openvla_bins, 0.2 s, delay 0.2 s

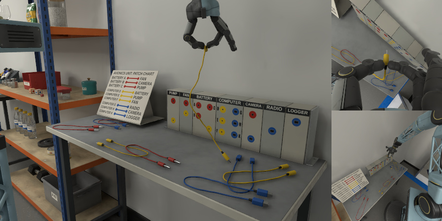R 150 -236 967, 18 82 54, 98 -12 -14, 6, tips 0 -17 158, 30 94 176, 0 12 161, -30 95 177. Base. Camera 412, -1 -97 -24

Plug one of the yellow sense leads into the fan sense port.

117 153 153 130 146 133 0 128 128 128 128 128 128 128 128 128 128 128 128 128 128 128
